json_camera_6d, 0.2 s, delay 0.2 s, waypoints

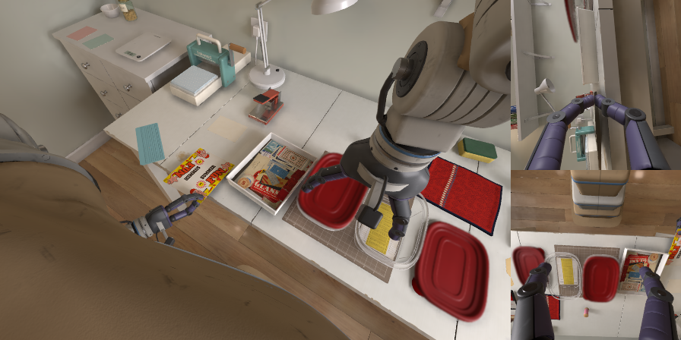R 151 61 364, 0 55 83, -84 -45 30, 126, tips 0 -74 146, 0 74 147. L -166 86 670, 81 -41 42, -10 61 79, 0, tips 0 4 145, 0 -7 146. Camera 1388, 0 -55 -83
{"right": {"position": [0.151, 0.061, 0.364], "rotation": [-0.547, 0.697, -0.464, -0.837, -0.455, 0.303], "gripper": 0.126, "thumb": [0.000, -0.074, 0.146], "index": [0.000, 0.074, 0.147]}, "left": {"position": [-0.166, 0.086, 0.670], "rotation": [0.581, 0.678, -0.450, -0.097, 0.607, 0.789], "gripper": 0.000, "thumb": [0.000, 0.004, 0.145], "index": [0.000, -0.007, 0.146]}}

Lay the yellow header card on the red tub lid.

{"right": {"position": [0.151, 0.061, 0.364], "rotation": [-0.547, 0.697, -0.463, -0.837, -0.455, 0.302], "gripper": 0.126, "thumb": [0.000, -0.074, 0.146], "index": [0.000, 0.074, 0.147]}, "left": {"position": [-0.168, 0.062, 0.634], "rotation": [0.579, 0.680, -0.449, -0.095, 0.604, 0.792], "gripper": 0.000, "thumb": [0.000, -0.016, 0.133], "index": [0.000, 0.024, 0.126]}}
